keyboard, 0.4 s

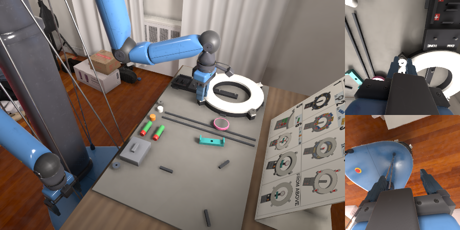R -370 839 417, 0 100 0, -47 0 -88, 94. L 133 576 729, 0 100 0, 55 0 83, 23. Base. Camera 1393, 2 69 73, 100 -3 0

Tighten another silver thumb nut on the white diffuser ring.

L> d1 e46 x23
